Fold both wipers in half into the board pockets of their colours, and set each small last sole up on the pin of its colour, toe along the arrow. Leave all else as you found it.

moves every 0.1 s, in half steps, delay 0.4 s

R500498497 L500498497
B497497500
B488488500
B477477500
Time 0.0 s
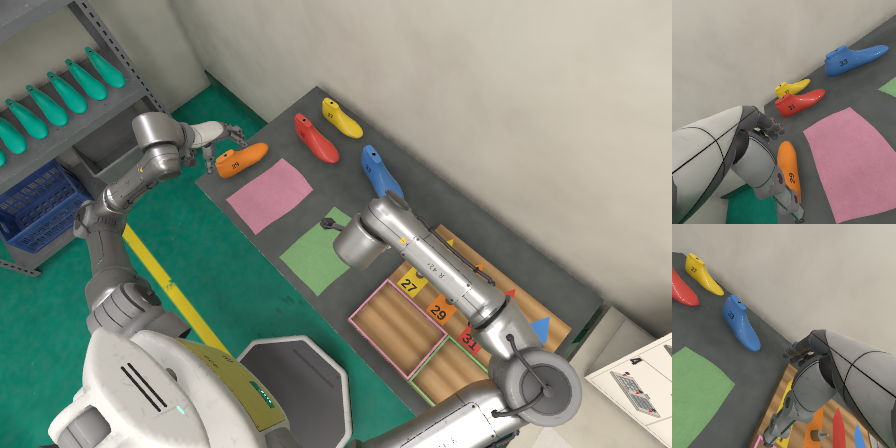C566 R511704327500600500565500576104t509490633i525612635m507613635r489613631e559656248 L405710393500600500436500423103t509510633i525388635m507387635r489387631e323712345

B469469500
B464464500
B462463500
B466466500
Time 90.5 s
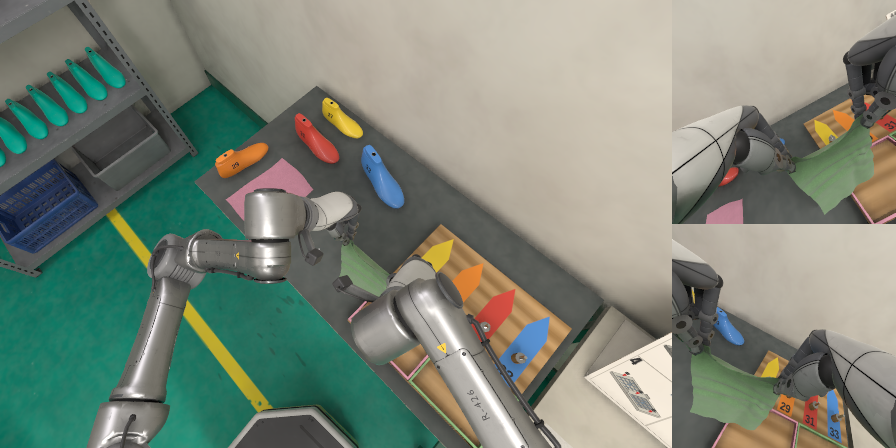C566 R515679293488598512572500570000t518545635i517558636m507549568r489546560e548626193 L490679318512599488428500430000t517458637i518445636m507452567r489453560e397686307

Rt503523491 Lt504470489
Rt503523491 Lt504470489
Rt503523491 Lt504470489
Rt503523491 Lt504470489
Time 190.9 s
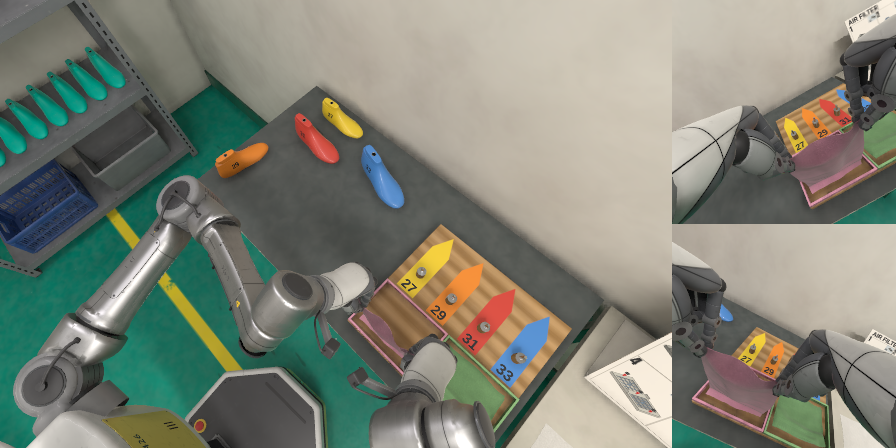C566 R520687260488598513573501568000t517543636i519556636m507549568r489547560e535635154 L496686285511599487427499431000t517457635i518444636m507452568r489453560e409666331

R495498497t503526490 L495500497t503475490
R495500497t503526490 L495500497t503475490
R493500495t503526490 L493500495t503475490
R493500495t503526490 L493500495t503475490
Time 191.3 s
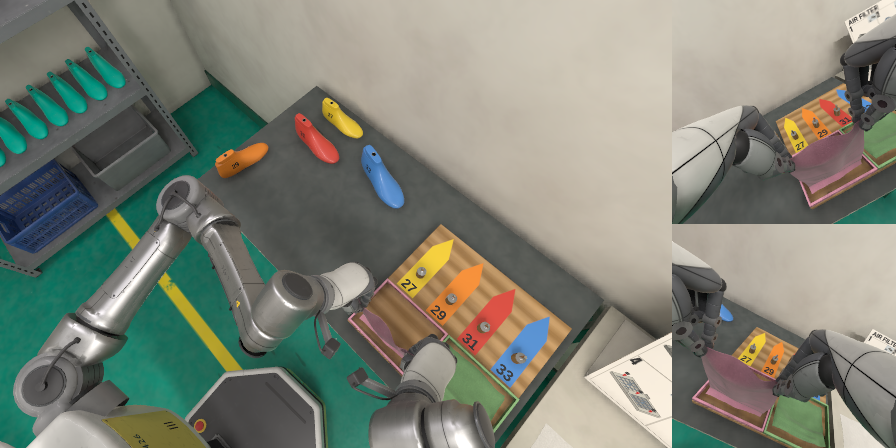C566 R520687260488598513573501568000t517543636i519556636m507549568r489547560e535635153 L496686284511599487427499431000t517457635i518444636m507452568r489453560e409666331

R493498495t503526490 L493500495t503475490
R495500497t503526490 L495502497t503475490
R496502498t503526490 L496504498t503475490
R497506500t503526490 L496504498t503475490
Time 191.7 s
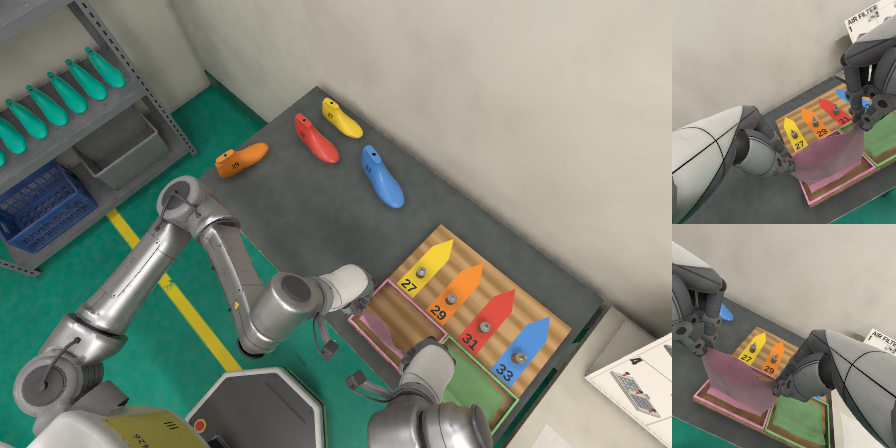C566 R519687259488598513573500568000t517543636i519556636m507549568r489547560e535636153 L496687284511599487427499431000t517457635i518444636m507452568r489453560e409666331

R497506500t503526490 L496504498t503475490
R496506498t503526490 L497506500t503475490
R496504498t503526490 L497506500t503475490
R496504501t503526490 L497506500t503475490
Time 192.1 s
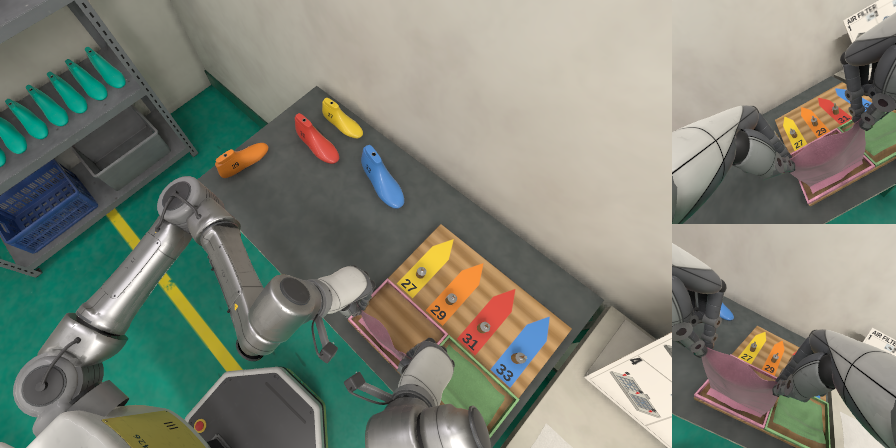C566 R519688259488598513573500568000t517543636i519556636m507549568r489547560e535636152 L495688283511599487427499431000t517457635i518444636m507452568r489453560e409666331

R497506503t503526490 L497506500t503475490
R500506503t503526490 L498506501t503475490
R503506503t503526490 L501506504t503475490
R504506505t503526490 L502508506t503475490
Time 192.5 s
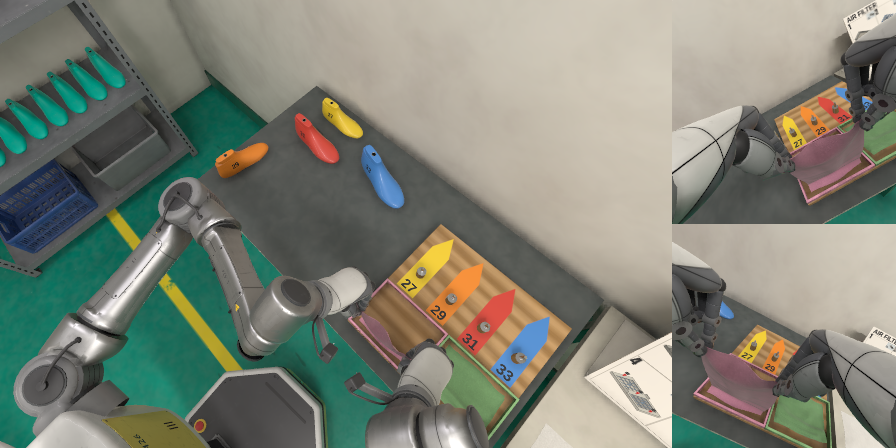C566 R519690259488598513573501568000t517543636i519556636m507549568r489547560e535636152 L495689283511599487427499431000t517457635i518444636m507452568r489453560e409667331

R504506507499498498500t503526490 L504508507t503475490
R505506509t503526490 L505506509t503475490
R506508508t503526490 L505506509502498499500t503475490
R509510508t503526490 L506510508t503475490
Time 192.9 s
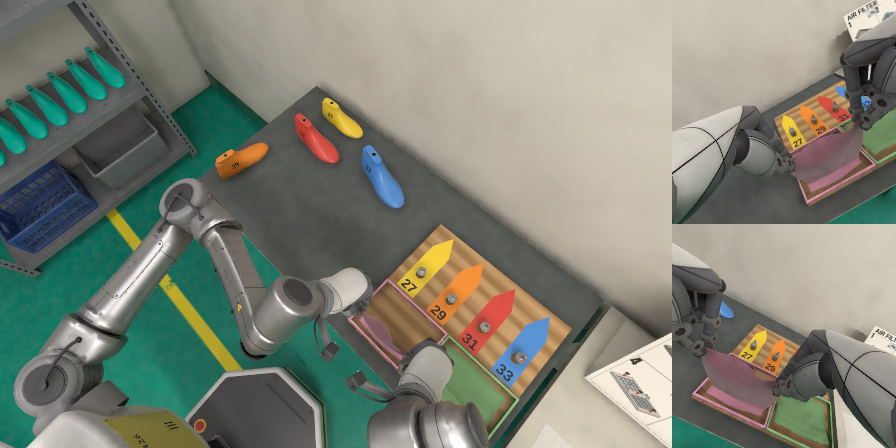C566 R520691259488598513573501568000t517543636i519556636m507549568r489547560e536637153 L496691284511599487427499431000t517457635i518444636m507452568r489453560e409669331

R510512512t503526490e500502510 L509512511t503475490
R513516515t503526490e501504514 L513516515500500500500t503475490e498508501
R514516517t503526490e505508516 L514518517t503475490
R514518517t503526490e508508516 L514516517t503475490
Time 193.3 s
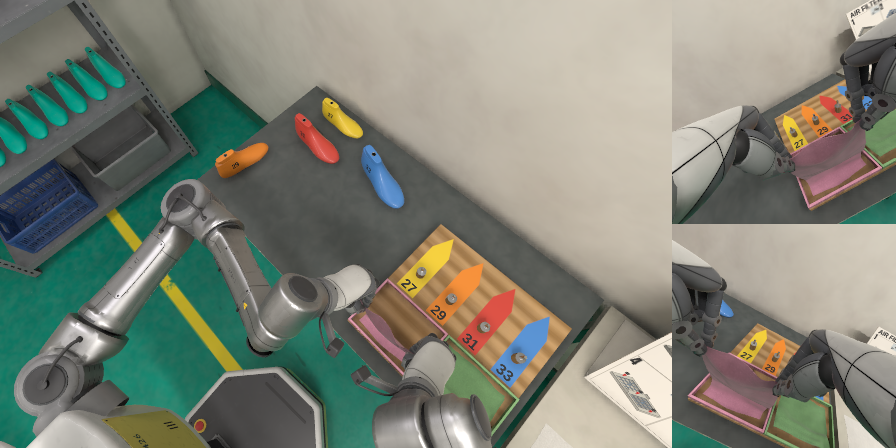C566 R522694262488599512573501569000t517543636i519556636m507549568r489547560e537638155 L498693286512599488428500431000t517457635i518444636m507452568r489453560e409670331

R513520515t503526490 L513518515t503475490
R513518515t503526490 L513520515t503475490
R514518517t503526490 L514520517t503475490
R515520516t503526490 L514520517t503475490
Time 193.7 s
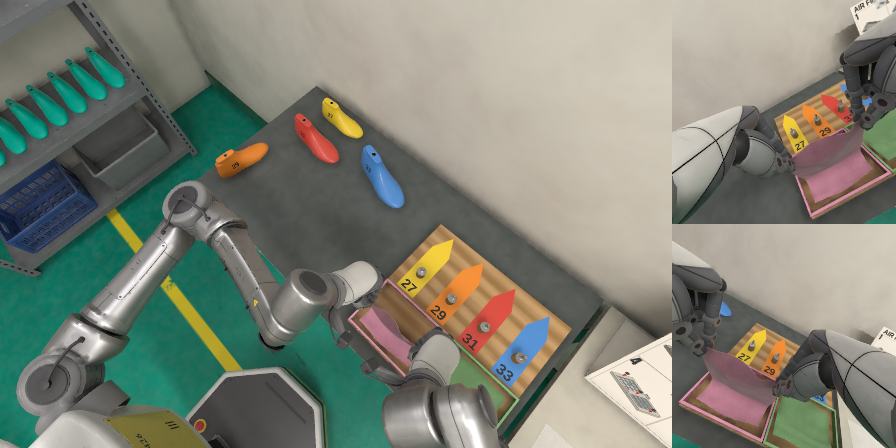C566 R525697265488599512572501569000t517543636i519556636m507549568r489547560e537638157 L501697289511599488428500431000t517457635i518444636m507452568r489453560e409671331

R515520516t503526490 L514518517t503475490
R514518517t503526490 L514518517t503475490
R514518517t503526490 L514518517t503475490
R514518514t503526490 L514518514t503475490
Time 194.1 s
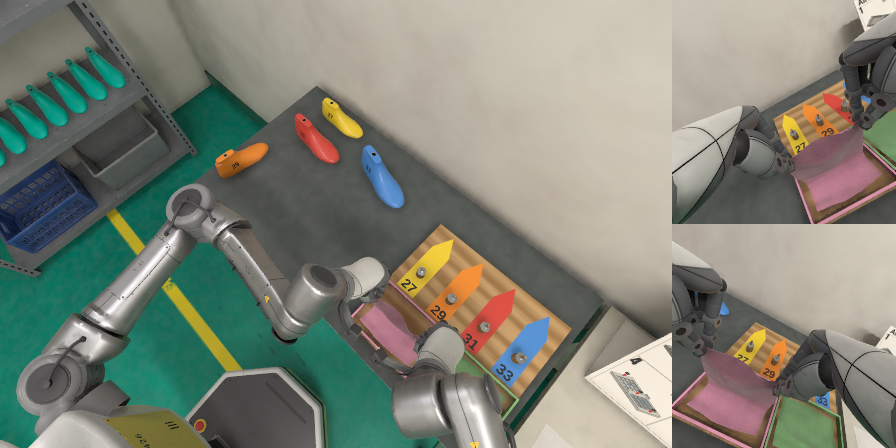C566 R529703269488599512573501569000t517543636i519556636m507549568r489547560e539641161 L505702293511599488428499431000t517457635i518444636m507452568r489453560e409675331

R514518514t503526490 L515518516t503475490
R514518517t503526490 L514520517t503475490
R514518517t503526490 L514520517t503475490
R514518517t503526490 L514518517t503475490
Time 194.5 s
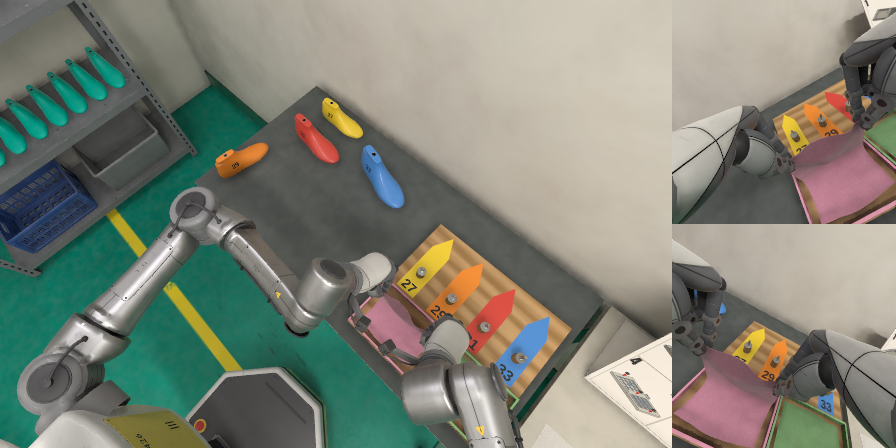C566 R533707273488599512573501569000t517543636i519556636m507549568r489547560e540643165 L509707297511599488428500431000t517457635i518444636m507452568r489453560e410678330

R513516515t503526490 L511516514t503475490
R509512511t503526490 L507512512t503475490
R505508506t503526490 L505508506t503475490
Rt503526490 L503502503t503475490
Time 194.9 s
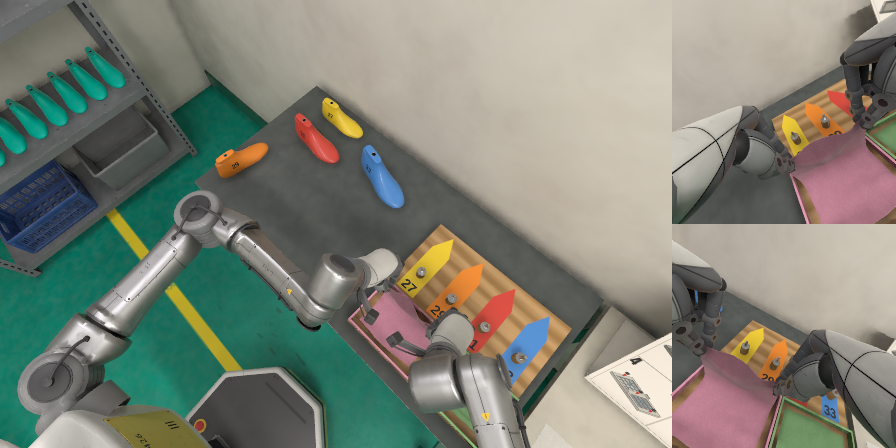C566 R537712277488599512573501569000t517543636i519556636m507549568r489547560e541646168 L513711301511599488428499431000t517457635i518444636m507452568r489453560e410681330

Rt503526490 Lt503475490
Rt503526490 Lt503475490
Rt503526490 Lt503475490
Rt503526490 Lt503475490
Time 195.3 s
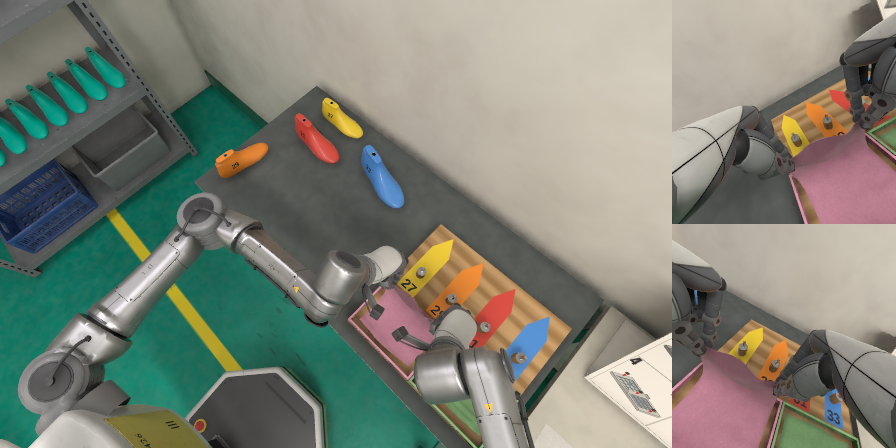C566 R539714278488599512573501569000t517543636i519556636m507549568r489547560e541647170 L515714303511599488428500431000t517457635i518444636m507452568r489453560e411682329

Rt503526490 Lt503475490
R498500501t503526490 L497500500t503475490
R498504501t503526490 L497504500t503475490
R500506500t503526490 L499506498t503475490
R499506498t503526490 L499506498t503475490
R493506495502500499500t503526490 L493506495t503475490
R488504492t503526490 L488506492502500499500t503475490
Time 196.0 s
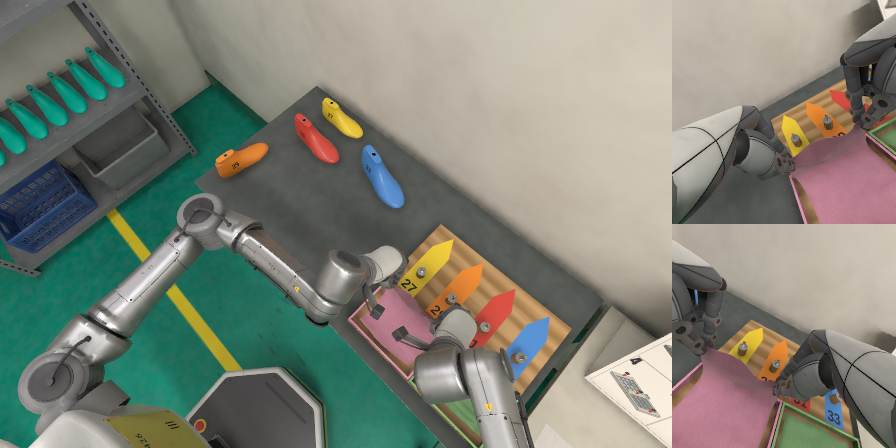C566 R539715279488599512573501569000t517543636i519556636m507549568r489547560e541647170 L515714303512599488428500431000t517457635i518444636m507452568r489453560e411682329

R483502485503500497500t503526490 L484504487503500497500t503475490
R482502484505500496500t503526490 L482504484502500496500t503475490
R480504482t503526490 L480504482502500496500t503475490e491504505
R480506482500500497500t503526490 L479506484503500497500t503475490
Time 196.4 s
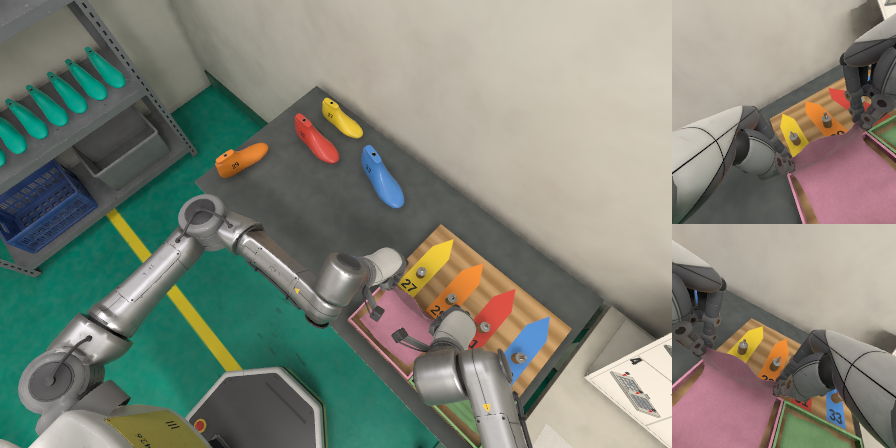C566 R538717278488599512573500569000t517543636i519556636m507549568r489547560e541648170 L515716302512599488428500431000t517457635i518444636m507452568r489453560e411683329

R482508484502500496500t503526490 L480506485503500497500t503475490
R482508484t503526490 L482510484t503475490
R479508484502500499500t503526490 L480508482502500499500t503475490
R479508484502500499500t503526490 L480510482502500499500t503475490
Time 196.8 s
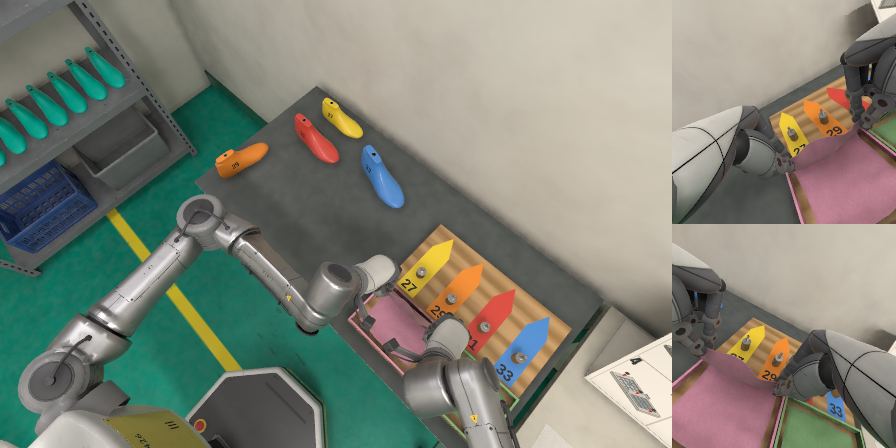C566 R535718274491598515573497569000t517543636i519556636m507549568r489547560e541648166 L511717298515598490428504431000t517457635i518444636m507452568r489453560e408685330

R482510484502500499500t503526490e499498496 L482510484502500499500t503475490
R483512485502500499500t503526490 L483512485502500499500t503475490
R484514487t503526490 L484514487t503475490
R486514486500500497500t503526490 L484514487502500499500t503475490
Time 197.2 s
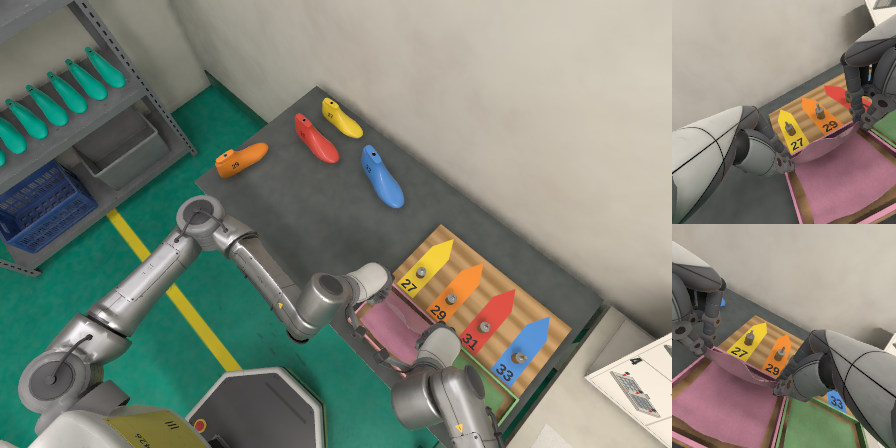C566 R532720271492598516573494569000t517543636i519556636m507549568r489547560e541648164 L508719295516598492428506431000t517457635i518444636m507452568r489453560e408687331

R486514486t503526490 L486516486t503475490
R484514487502500499500t503526490 L486516486502500499500t503475490
R486514489t503526490 L486514489t503475490
R486514489t503526490 L487514490500500497500t503475490
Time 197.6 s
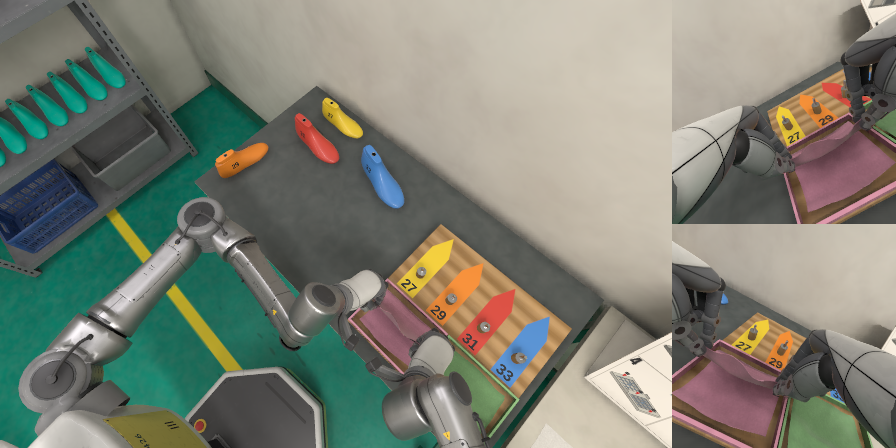C566 R529723268493598518572493569000t517543636i519556636m507549568r489547560e541648163 L505723292517598493428507431000t517457635i518444636m507452568r489453560e407690331

R488516489500500497500t503526490 L488518492t503475490
R490518490t503526490 L488518492t503475490
R489518493t503526490 L490516490502502499500t503475490
R489516493502500499500t503526490 L490516490t503475490e497506500
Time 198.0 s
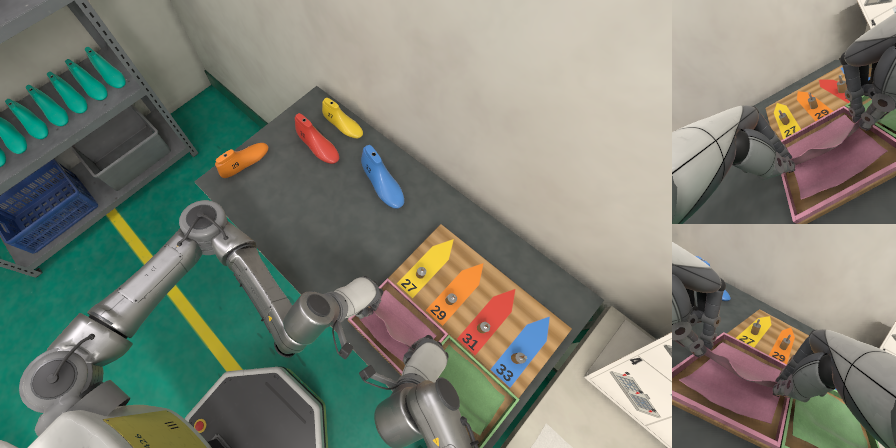C566 R526727265494598519572492569000t517543636i519556636m507549568r489547560e541650162 L502726289518598494428509431000t517457635i518444636m507452568r489453560e406693330

R489516493t503526490 L491516492t503475490
R491514495t503526490 L491514495t503475490
R492510496t503526490 L492512496t503475490
R495508497t503526490 L495510497t503475490
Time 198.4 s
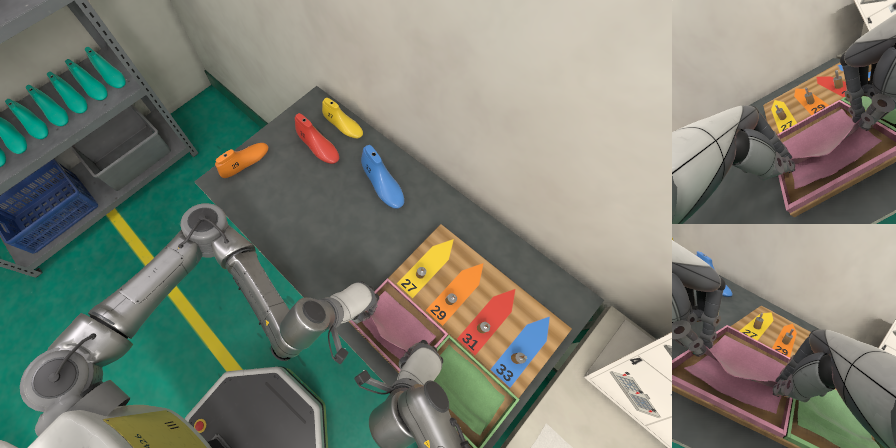C566 R524731263495598519572491568000t517543636i519556636m507549568r489547560e542652162 L500730287519598494428510431000t517457635i518444636m507452568r489453560e405696330

R495510497t503526490 L495508497t503475490
R495510497t503526490 L495508497t503475490
R495506497t503526490 L496506498t503475490
R496502498t503526490 L496504498t503475490
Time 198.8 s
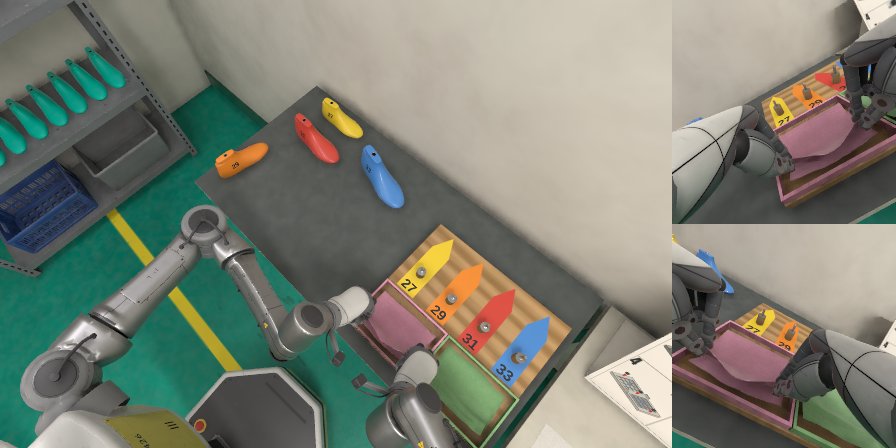C566 R523734262495598519572490568000t517543636i519556636m507549568r489547560e542654162 L499734286519598494428510431000t517457635i518444636m507452568r489453560e404698330

Rt503526490 Lt503475490
Rt503526490 Lt503475490
Rt503526490 Lt503475490
Rt503526490 Lt503475490
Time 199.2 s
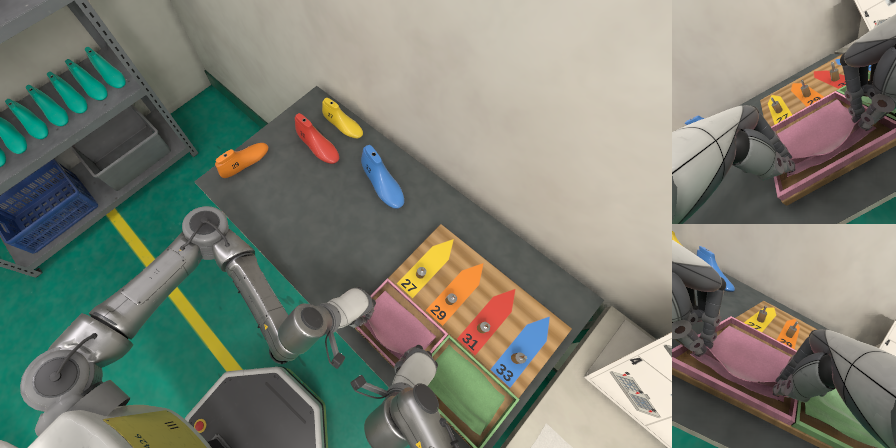C566 R522736262495598519572490568000t517543636i519556636m507549568r489547560e543655162 L499736286519598494428510431000t517457635i518444636m507452568r489453560e404700330

Rt503526490 Lt503475490
R495500497t503526490 L496498498t503475490
Rt503526490 L495500497t503475490
R495500497t503526490 L493502495t503475490
R493500498t503526490 Lt503475490
Rt503526490 L496500498t503475490
R497498500t503526490 Lt503475490
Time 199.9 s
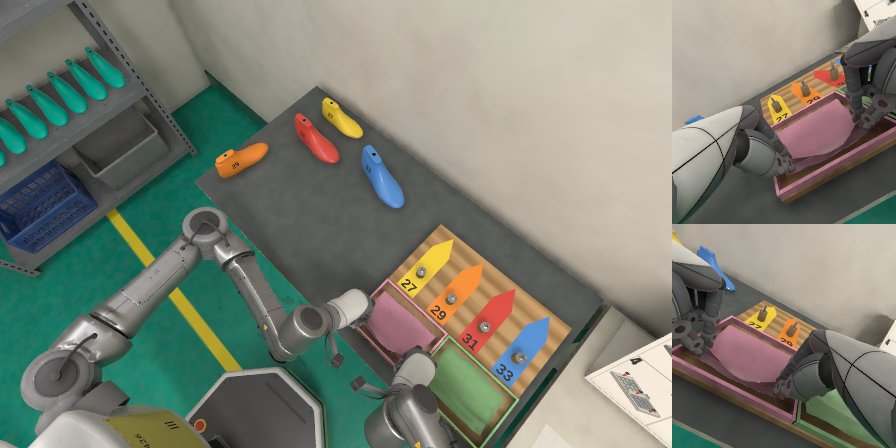C566 R522737261495598519572490568000t517543636i519556636m507549568r489547560e543655162 L498736285519598494428510431000t517457635i518444636m507452568r489453560e404700330

Rt503526490 Lt503475490
Rt503526490 Lt503475490
Rt503526490 Lt503475490
Rt503525490i503478490 Lt503476491i504521491
R498498501t502517493i502486494m500499504r500498503 L498496501t502484494i502513494m500501504r500502503
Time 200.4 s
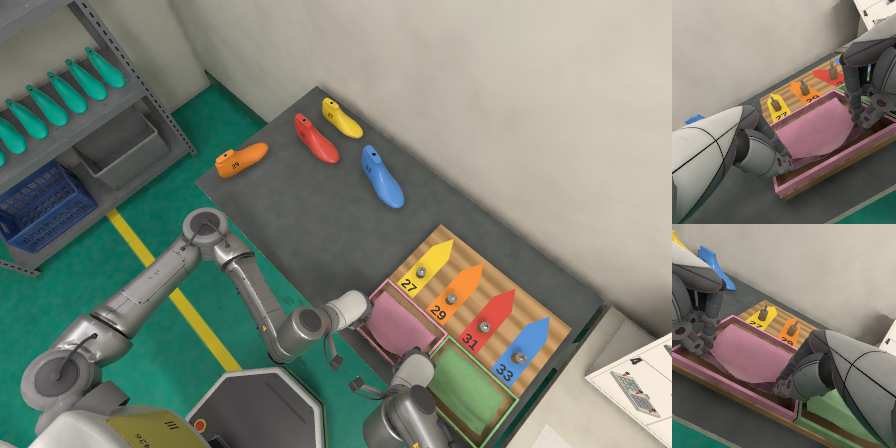C566 R522737261495598519572490568000t517543636i519556636m507549568r489547560e543655162 L498737285519598494428510431000t517457635i518444636m507452568r489453560e403701330

Rt501508497i500494498m500498509r500497507 L500496503t501493497i501505498m500501506r500503507
R501496502t500499499i499502500m500500509r500498506 L501498504t500502499i500496500m500502509r500502507
R501496502t500501499i498500499m500500507r500499506 L501498502t500500499i500499500m500501508r500501506
R500498503t500498499i499504499m500500505r500499505 L501496502t499503499i499496499m500500506r500501505
R500498503t500500499i499501499 Lt500502500
Rt499496499i499505499r500500502 L498498501t499505500i499495500r500500502
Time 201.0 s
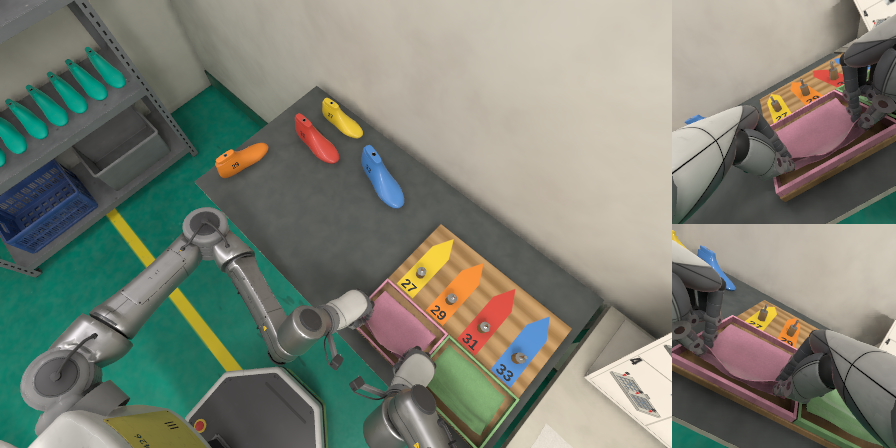C566 R522737261495598519572490568000t517543635i519557636m507547572r489545563e543655162 L498736285519598494428510431000t517457635i518443636m507453571r489455563e403700330

R497496500t499494500i499506500 Lt499507500i499493500
R497496500t499493500i499507500
Ri499504501
Lt500501500
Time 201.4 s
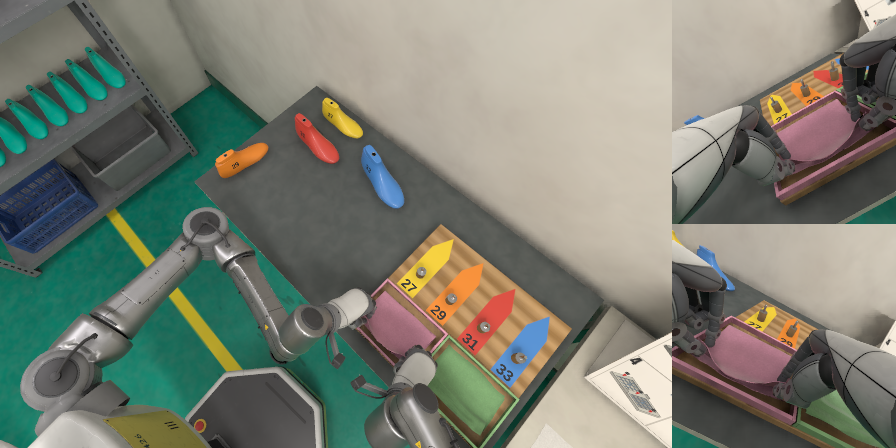C566 R523737262495598519572490568000t517541634i517560635m507547580r489543571e543655163 L499736286519598494428510431000t517460634i517439635m507453580r489457571e404700330

Rt500499500i500501500
L498496501
R498496501i500501500 L498494501
R498490501 L497490500
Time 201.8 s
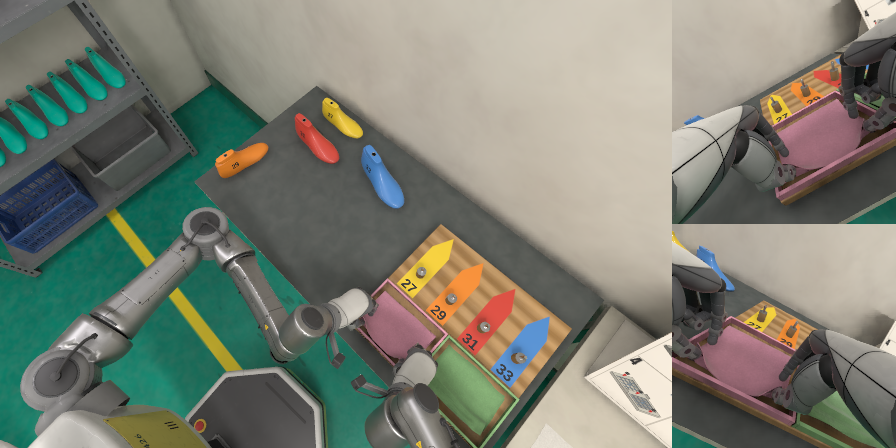C566 R523737262495598519572490568007t516534634i516567636m507547580r489543571e543655162 L499736286519598494428510431007t516466634i517433635m507453580r489457571e404700330

R498486501 L497486500
R498484501 L498484501
R498484501 L498484501
R498484501 L498486501
R500480500t500499500 L498480501t500501500i500499500
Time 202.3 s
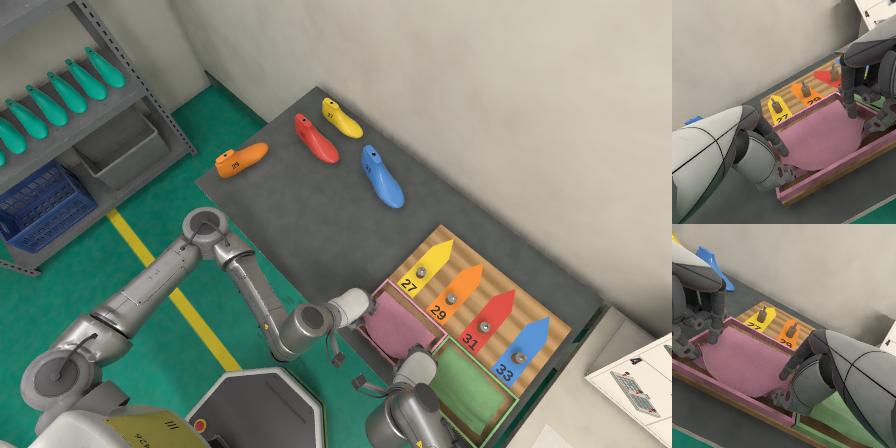C566 R523736262495598519572490568007t516534634i517568635m507547581r489543571e542654162 L499735286519598494428510431007t516466634i517433635m507453580r489457571e404699330

R501462502497500503500 L501462502498500501500e508470504
R503448503495500504500t500499500i500501500e493470495 L503448503497500505500i500498500
R502442506495500504500e492468496 L503442503497500505500
R499450506497500505500 L501450504495498504500
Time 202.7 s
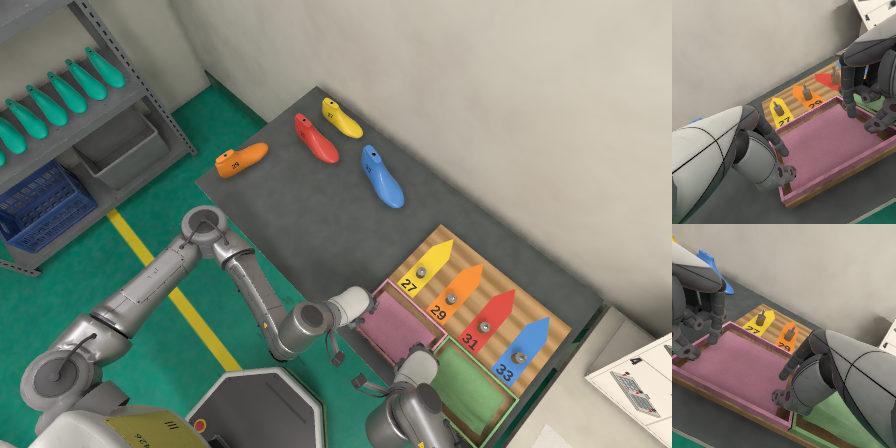C566 R523732262495598519572490568007t516534634i517568635m507547581r489543571e542653161 L499732286519598494428510431007t516466634i517433635m507453580r489457571e404697330

R500472503 L500472503
hold
hold
R497498500 L497498500
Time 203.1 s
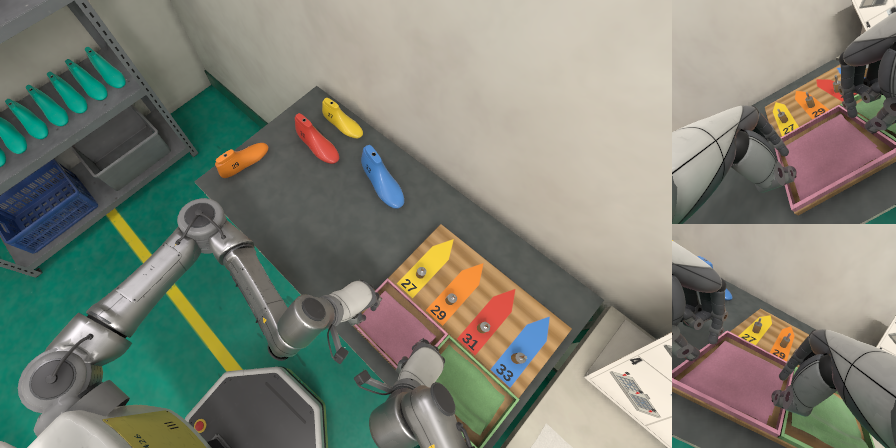C566 R524723263493598517572493569008t516533634i517568635m507547581r489543571e541647160 L500723287516598492428507431008t516467634i517432635m507453580r489457571e406690331

R498504501498500501500e504496512 L498504501498502501500
R505524506495500504500 L505522509495500504500
R511542514492500506500 L511542514494500508500
R513548515492498509500 L514552517492500509500
